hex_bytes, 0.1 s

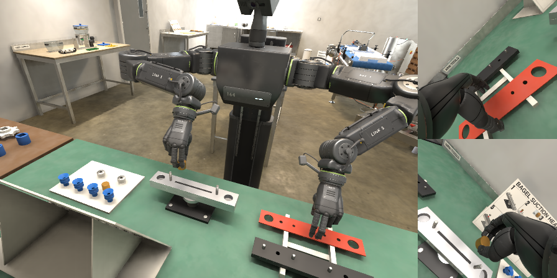R -57 367 506, 0 100 0, -26 0 -97, 16, tips 13 25 104, 19 53 105, 5 54 105, -8 35 47, -18 35 43. L 307 486 412, -1 100 0, 36 0 93, 66, tips 13 0 104, 20 -79 105, 5 -79 105, -8 -34 56, -18 -33 50. Base. Camera 537, 2 50 87, 100 -5 0

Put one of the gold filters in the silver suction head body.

92D8098368017FD7C4FB78008008008008008008008008008008008008008008008008008008008008002E9800800800800800800800800800800800800800800800800800800
